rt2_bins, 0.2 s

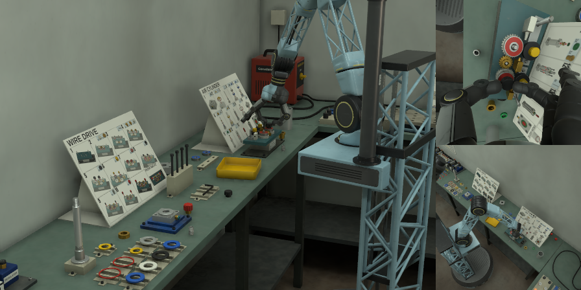R 564 -235 105, 18 8 -98, 90 38 19, 19, tips 0 -24 158, 30 107 171, 0 18 160, -30 98 175. Base. Camera -811 2098 809, 55 -78 -28, -82 -57 -1

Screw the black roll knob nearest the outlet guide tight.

0 128 128 127 128 129 71 248 128 129 128 128 124 131 128 128 128 128 126 129 128 128 128
